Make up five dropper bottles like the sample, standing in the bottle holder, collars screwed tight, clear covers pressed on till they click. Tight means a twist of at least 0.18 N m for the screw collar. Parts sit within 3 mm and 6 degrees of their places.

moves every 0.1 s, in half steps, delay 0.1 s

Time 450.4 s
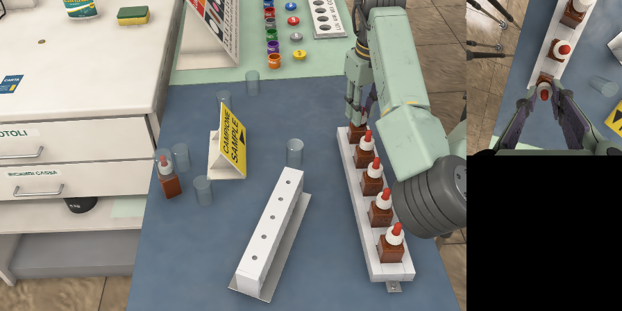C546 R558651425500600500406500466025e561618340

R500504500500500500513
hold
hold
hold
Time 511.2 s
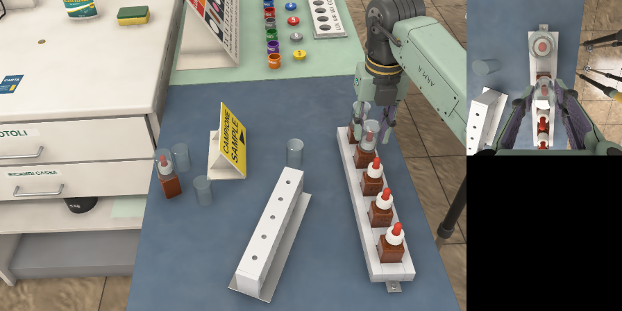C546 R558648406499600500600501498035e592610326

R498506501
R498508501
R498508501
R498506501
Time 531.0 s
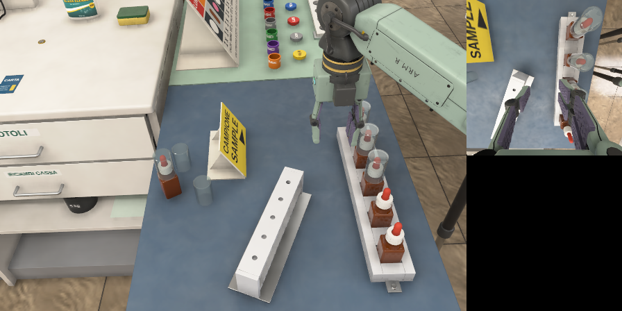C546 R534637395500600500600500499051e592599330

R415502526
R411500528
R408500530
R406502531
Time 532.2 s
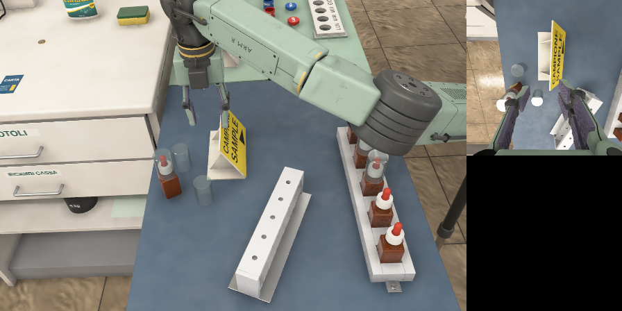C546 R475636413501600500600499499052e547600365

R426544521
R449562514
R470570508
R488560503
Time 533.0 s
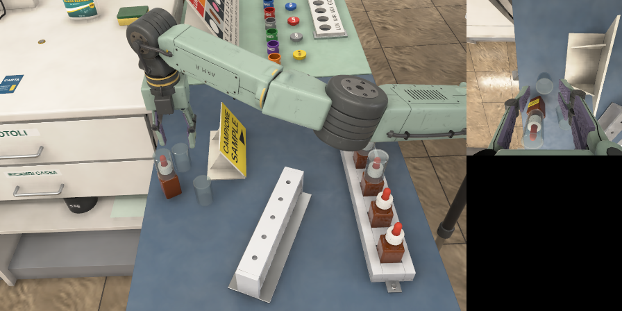C546 R458654418500600500600500499052e537610377

hold
R500510500
R500520500
R500528500
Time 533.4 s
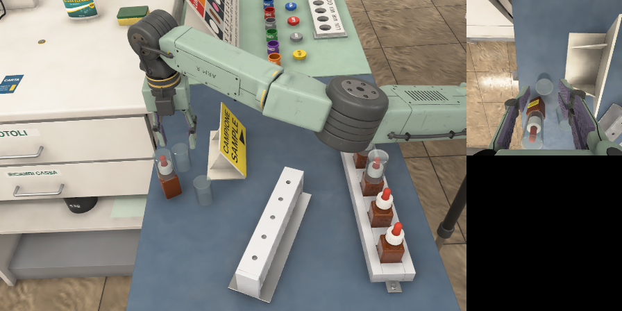C546 R458655418499600500600501499051e537610377

R498532501
R500536500
R499536498
R499530498
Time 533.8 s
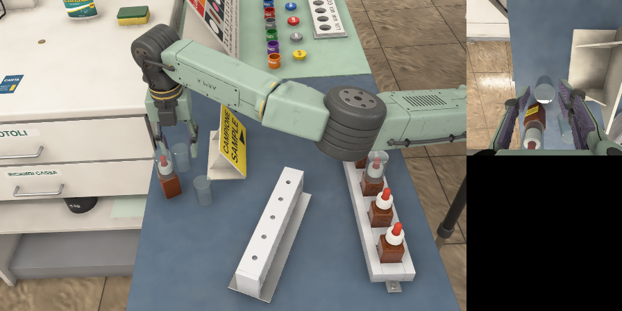C546 R458661418500600500600500499052e537613375

R500522500
R500510500
hold
R500500500
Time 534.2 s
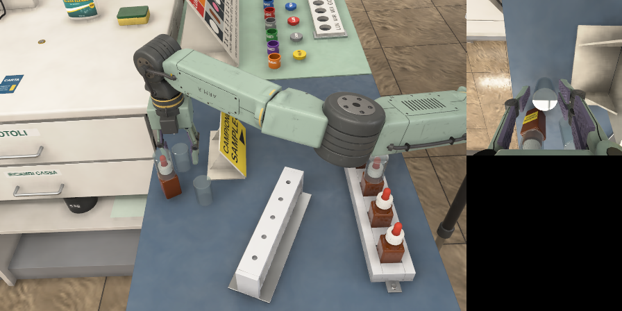C546 R458666418499600500600501499052e537616374

R500500500500500500477
hold
hold
hold
hold
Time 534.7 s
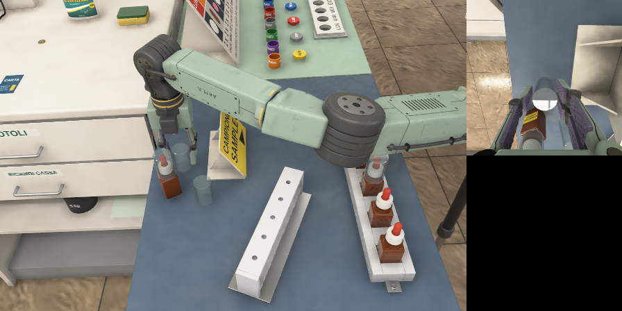C546 R458666418499600500600501499039e537616374

hold
hold
hold
R500500500500500500490
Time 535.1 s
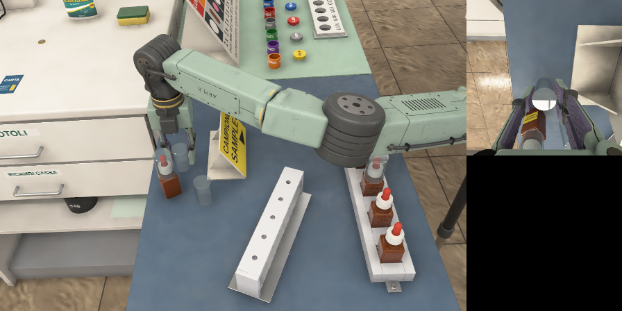C546 R458666418499600500600501499035e537616374

hold
hold
hold
hold
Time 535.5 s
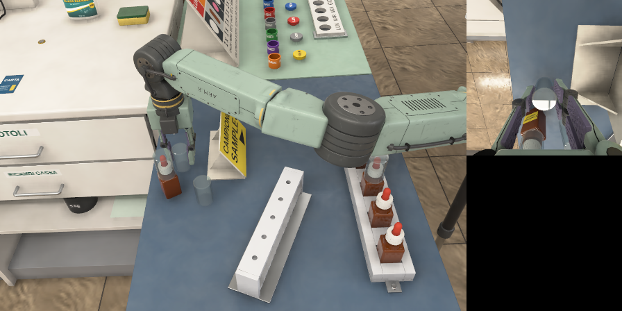C546 R458666418499600500600501499035e537616374

R498482501
R498462501
R498446501
R497434499
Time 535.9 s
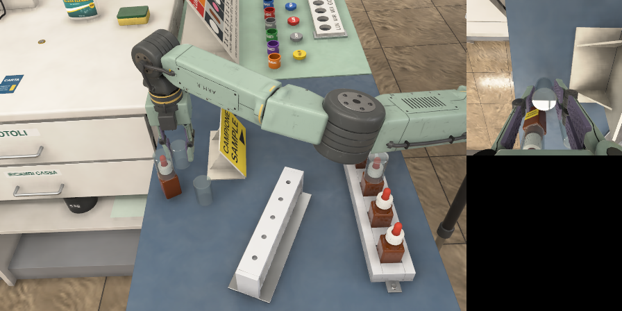C546 R458664418500600500600500499035e537614375

R505420496
R516412492
R531414487
R544420481
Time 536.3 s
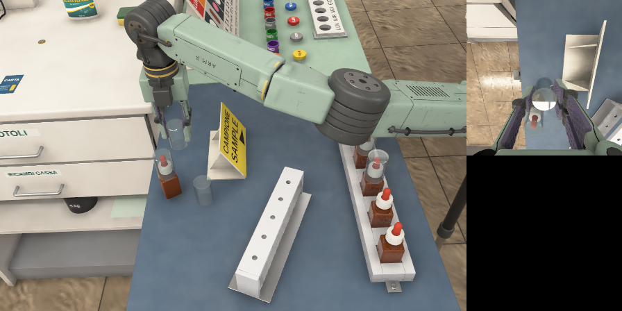C546 R459646417499600500600501499035e538606378

R562436472
R576456465
R585478460e560472422
R587496459
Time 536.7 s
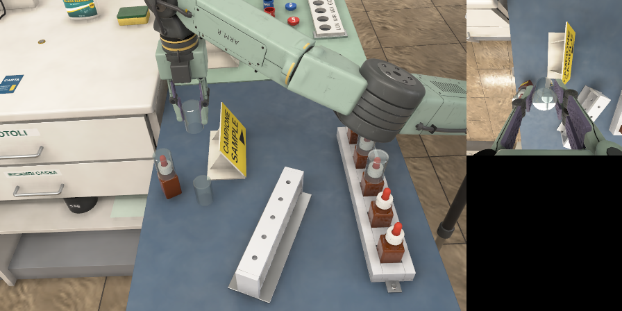C546 R472632411498600499600502499035e547598368

R586500458
R585500456
R584500452
R584502452
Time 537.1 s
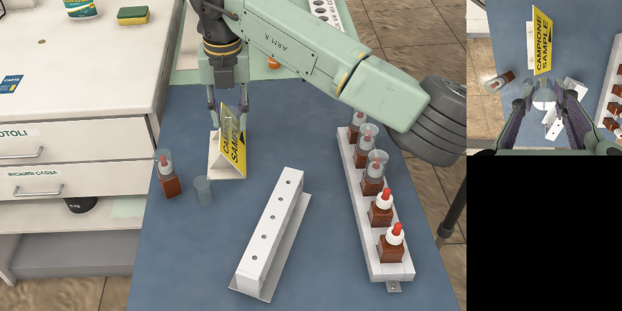C546 R491631402498600499600502499035e562595351

R585502456
R585500460
R584500459
R584498454
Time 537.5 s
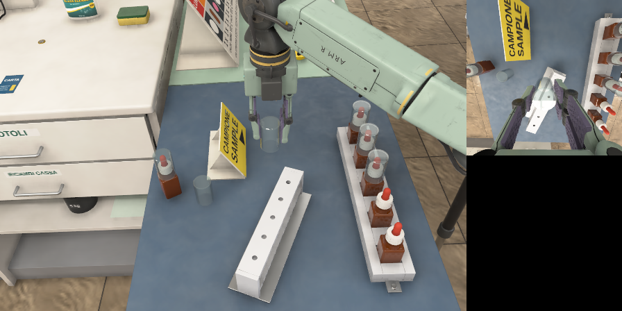C546 R510631393498600499600502499035e578595339

R589498454
R590500456501502497500
R586500458
R584500457e582518473
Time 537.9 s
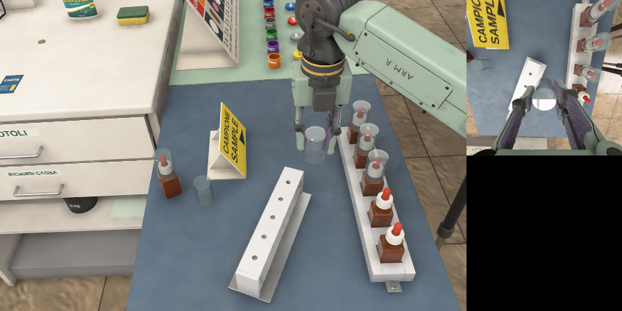C546 R529630383498600500600502499035e596598329

R581500456
R577502458
R572506460e591506495
R562508467e589498503
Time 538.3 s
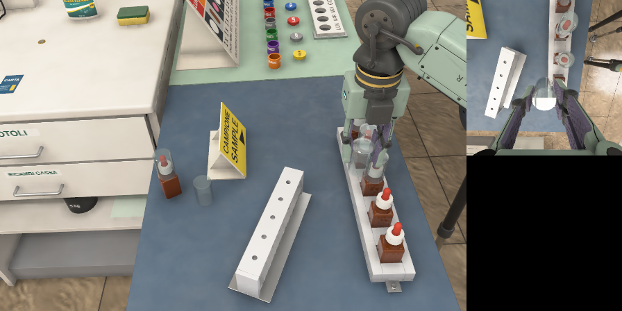C546 R547630374499600500600501498035e614604324

R541516480e555508500
R517528489
R503522496
hold
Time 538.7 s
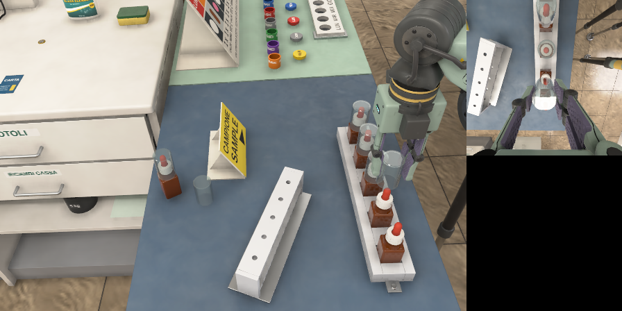C546 R556634369499600500600501498035e627605324

hold
hold
R502504499e509494505
R504508498e517488507
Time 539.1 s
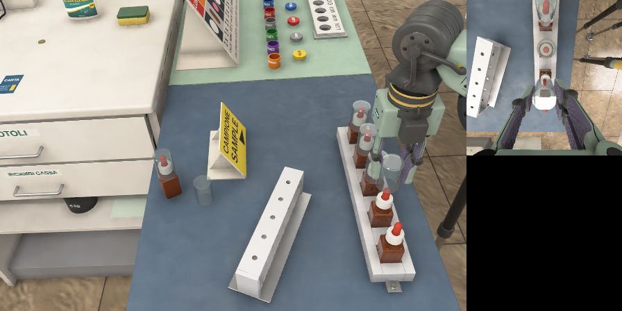C546 R556635369500600500600500498035e627606324

R502514499e519488506
R501520497e516492505
R501524497e513502503
R502524499
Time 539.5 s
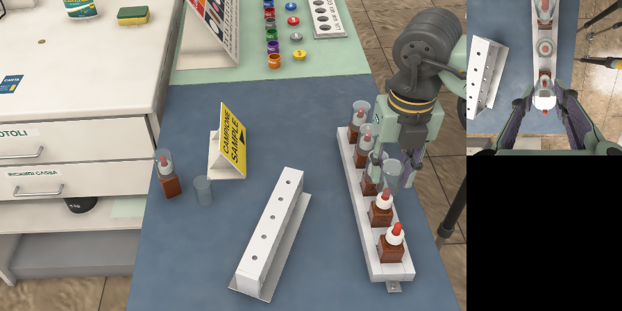C546 R556638369500600500600500498035e631604325

R501526502
R499526503
R499524503
R501518502
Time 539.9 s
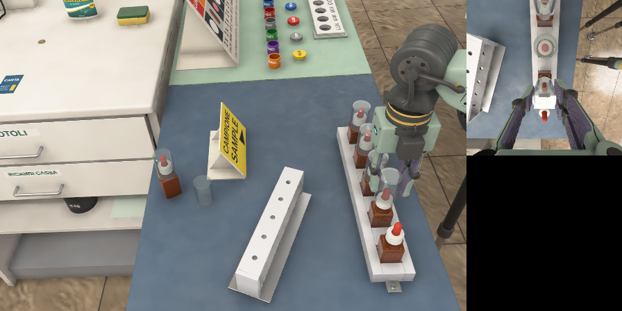C546 R556644369500600500600500499035e631606324

R500514500
R500512500
R500506500
hold
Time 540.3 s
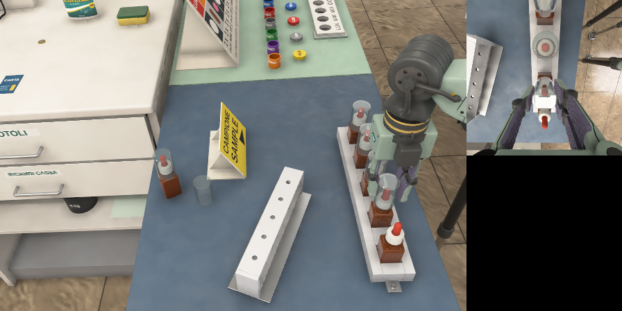C546 R556647369500600500600500498035e632608324

hold
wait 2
R502500499
hold
R499502498
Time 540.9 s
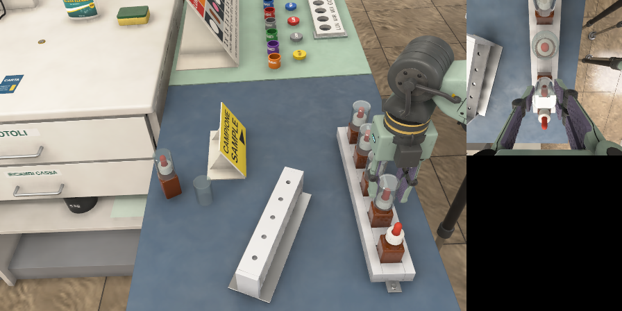C546 R557647369500600500600500498035e632608324

hold
R500504500
hold
R502502499
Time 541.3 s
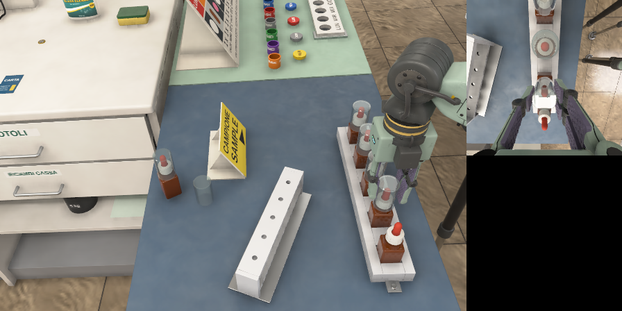C546 R557648369500600500600500498035e632608324

R502502499
hold
hold
R501502502
hold
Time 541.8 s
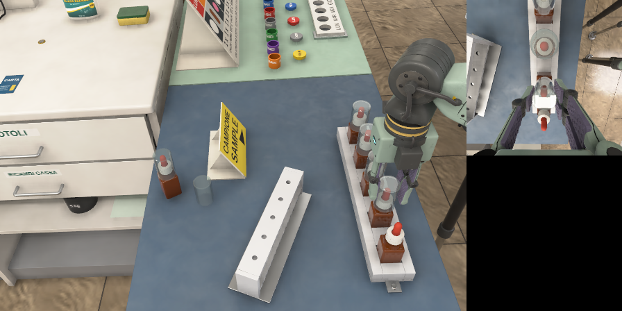C546 R557648369499600500600501498035e632608324

R499500503
hold
hold
R498500501
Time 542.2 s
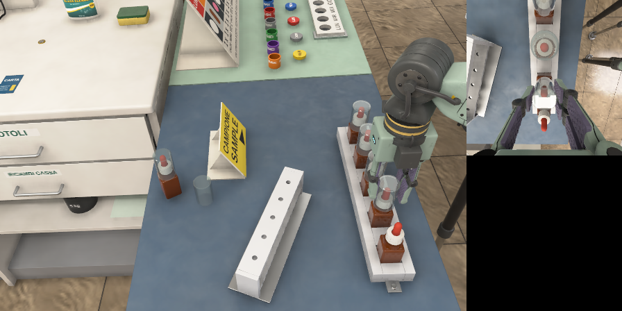C546 R557648369500600500600500498035e632608324

hold
hold
hold
R497502499
R497504499
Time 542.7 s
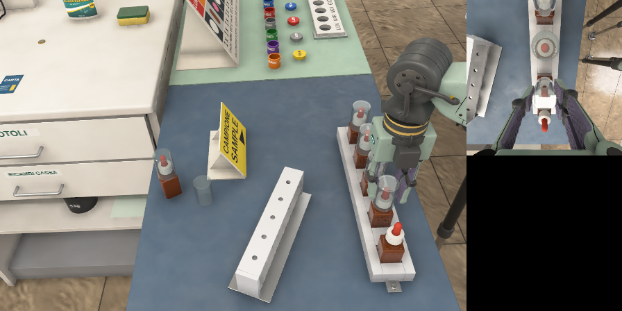C546 R557648370500600500600500498035e632608324

R497506499
R499506498
hold
R500502500
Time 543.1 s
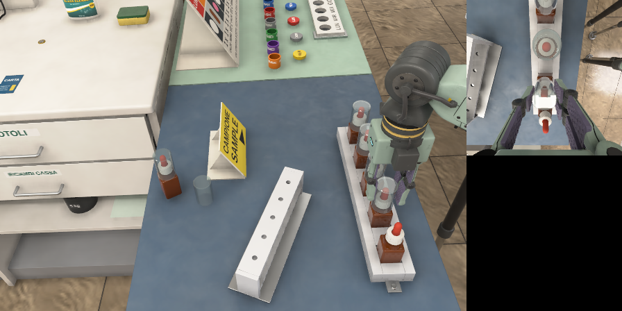C546 R556649369500600500600500498035e631609323

R500502500
hold
hold
R500502500
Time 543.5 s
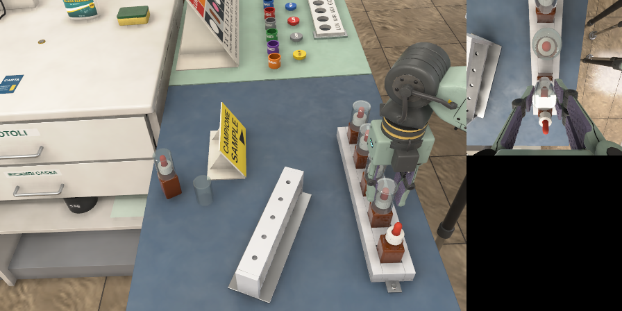C546 R556650369500600500600500498035e631609323

hold
R502504499
R502506499
R500506500
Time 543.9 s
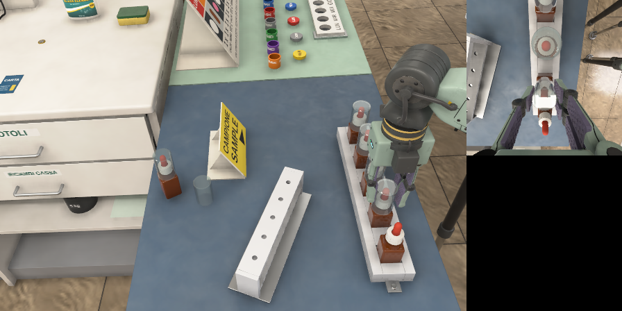C546 R556650369500600500600500498035e632609323

R500508500
R500510500
R498512501
R498514501
R498516501
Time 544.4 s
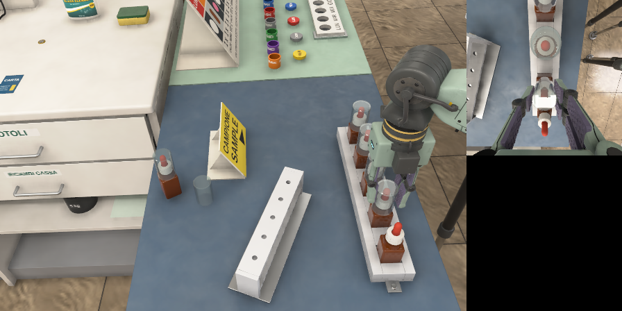C546 R556651369499600500600501499035e632609323

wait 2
R498512501
R498508501
R498502501
R496494502
R498490501
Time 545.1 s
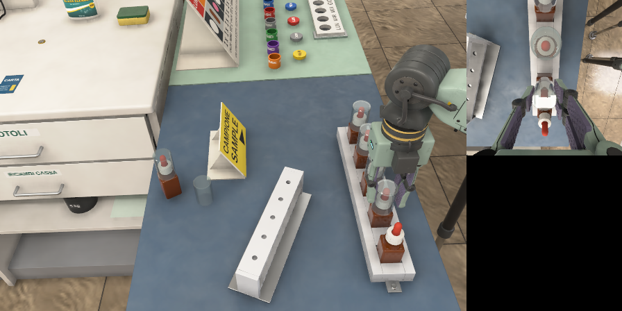C546 R556651369500600500600500498035e631609323

R497490499
R497494499
hold
hold
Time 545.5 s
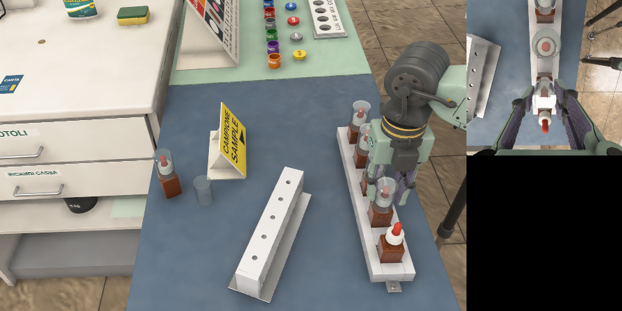C546 R556649369500600500600500498035e631609323

R500502500
R500504500
R500506500
R502506499
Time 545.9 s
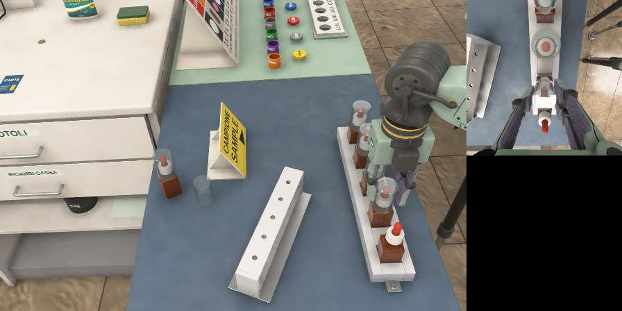C546 R556650369500600500600500498035e631609323

R502506499
R502506499
hold
hold
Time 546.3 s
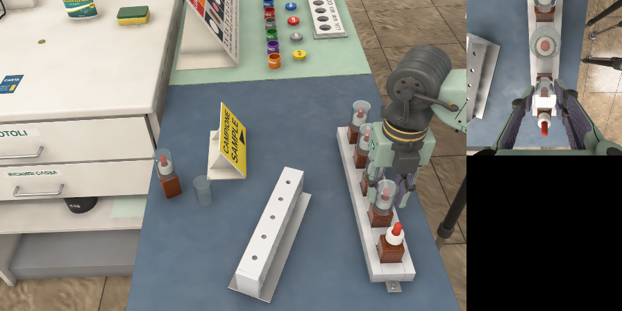C546 R557651369499600500600501499035e632610323

R500502500499500498515
hold
R500502500500500500500
hold
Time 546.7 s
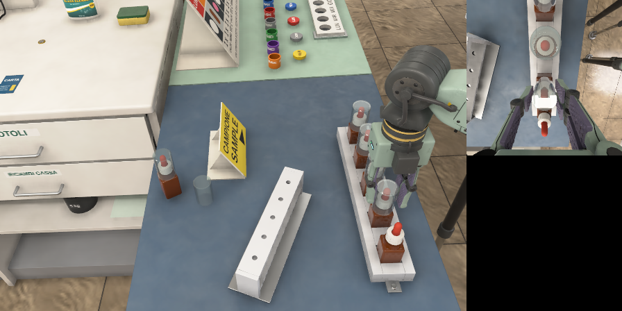C546 R557651369500600500600500499043e632610323

hold
hold
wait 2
R500486500500494500500e504484507
R499468498500488500500e505472511
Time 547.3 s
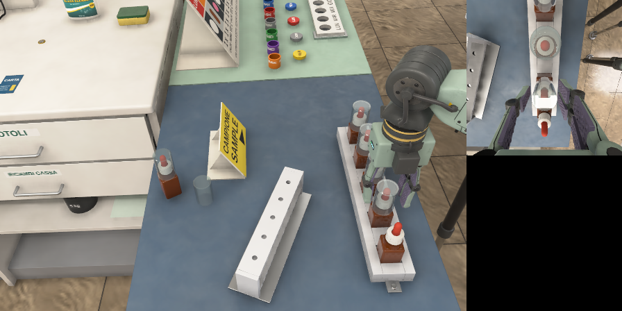C546 R557651369500600500600500499050e632610323

R499448498500482500500
R492438502500478500500
R465450510500480500500e451476504
R436472520500488500500e416488497
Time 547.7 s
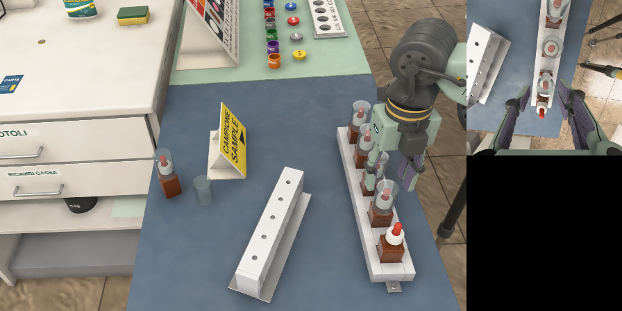C546 R555639369499600500599501513050e632602326

R418492520500494500500e401494497
R412498521500496500500e399498503
R413502523e403504507
R409502524500498500500e408498516
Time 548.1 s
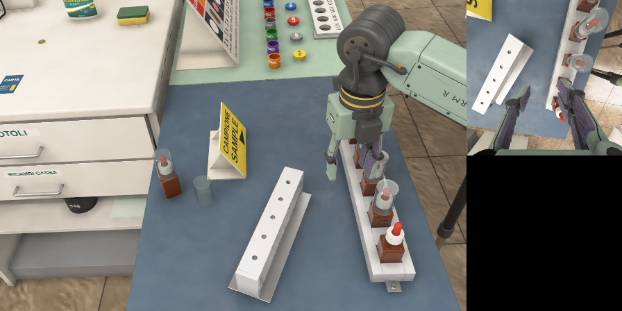C546 R537637374500600500598500518050e612601326

R412500525499496503500
R411498528499496503500
R412500530
R411504528499498503500
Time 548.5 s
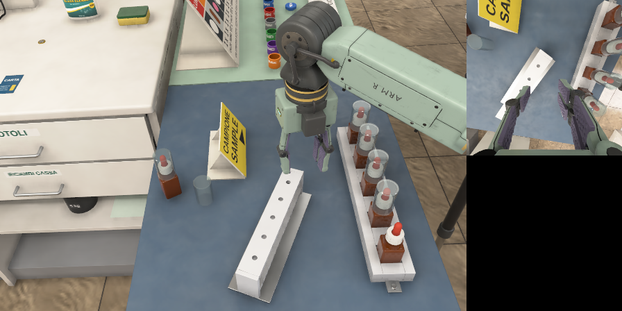C546 R521637378501600500598499520050e593599330

R414502524499496503500
R416500524
R416500524501498502500
R418502524499498503500
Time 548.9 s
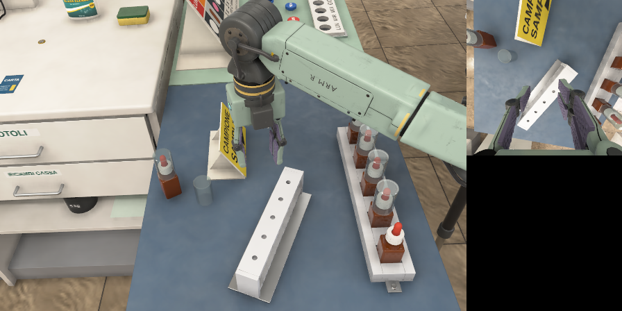C546 R499637385501600500597499523050e576598339

R416504524499498503500
R413510523499498503500
R419528522499498503500
R433546522
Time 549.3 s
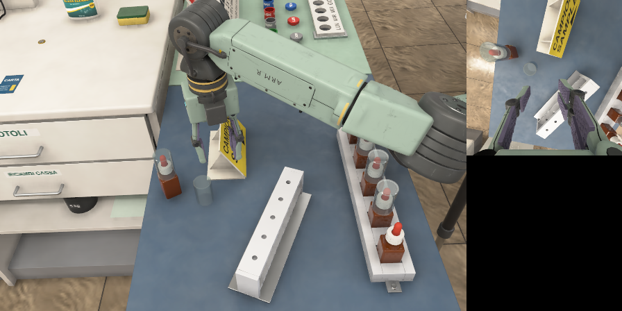C546 R481638390501600500597499525050e560599350

R450562516
R470568508
R487558502501500502500
R496538497
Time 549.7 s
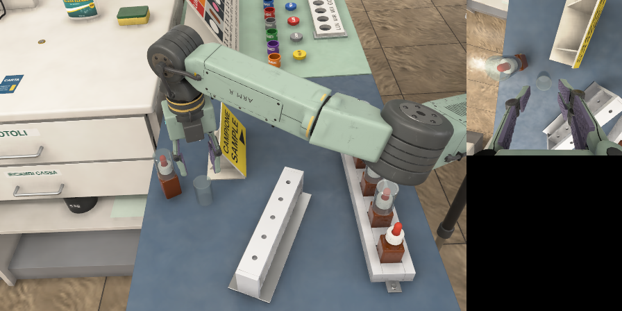C546 R472651393500600499597500525050e552606355

R501520497
hold
hold
hold
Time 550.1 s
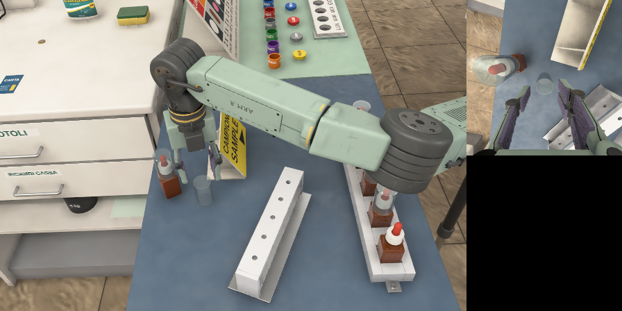C546 R472655392500600500597500525050e552608353

R500506500
R500516500
R500528500
R500534500
R500536500
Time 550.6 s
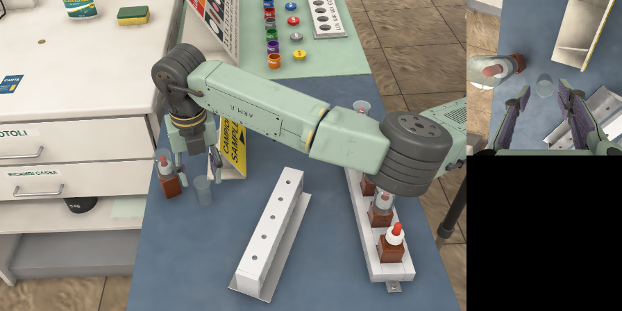C546 R472658392500600500597500525050e552610353

R498536501
R498528501
R499518498
R499510498
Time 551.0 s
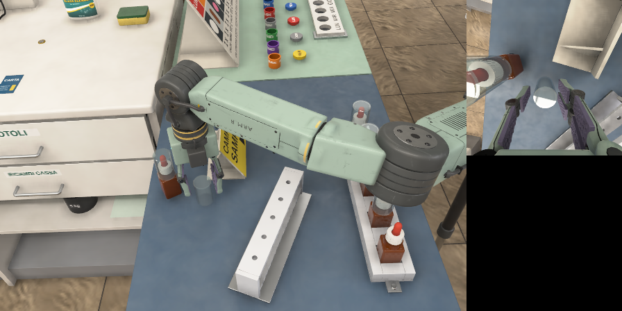C546 R471665392500600500597500525050e551613351

hold
hold
R500500500500500500479
hold
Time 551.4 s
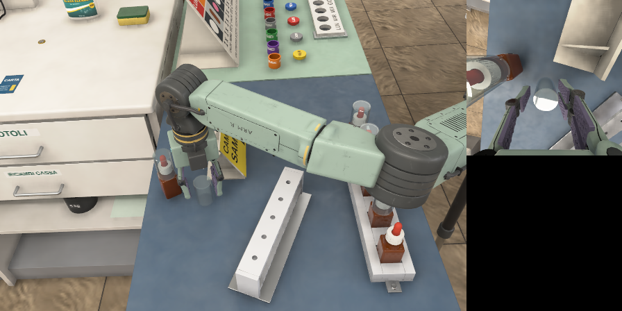C546 R471667392500600500597500525050e551614351

hold
hold
hold
hold
